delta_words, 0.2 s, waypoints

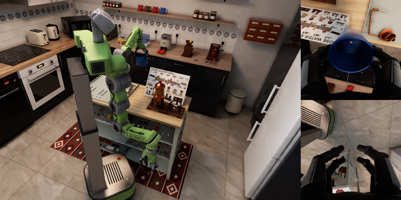R 46 1038 726, -6 100 -8, 78 0 -62, 31, tips 18 -24 147, 18 23 146, -18 24 147, -18 -24 146. L -44 726 1774, 17 98 7, -96 15 24, 91, tips 19 55 147, 18 -52 147, -18 -52 147, -18 54 147. Base. Camera 1109, 3 58 82, 100 -6 0

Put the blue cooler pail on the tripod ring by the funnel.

R right 0 tipaway 0 close 1t500500500i500499500m500500500r500500500 L right 61 up 5 near 27 tipaway 1 cw 5 tipleft 2 close 15t499477499i500538495m500540494r500459495 B500500500
